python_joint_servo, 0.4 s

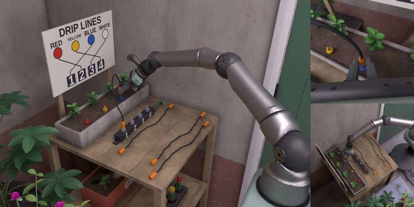R joints 40 65 43 52 1 41 -60, 819 -193 128, 63 36 -69, 50 -87 0, 15. Torso joints 530. Base. Camera 41 819 790, 44 -75 -50, -86 -51 1
arm.servo_j([0.703, 1.143, 0.747, 0.914, 0.010, 0.717, -1.040])
arm.gripper.move(0.015)
torso.move(0.530)
base.move(0.000, 0.000, 0.000)

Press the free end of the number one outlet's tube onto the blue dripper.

arm.servo_j([0.709, 1.144, 0.748, 0.926, 0.011, 0.708, -1.046])
arm.gripper.move(0.000)
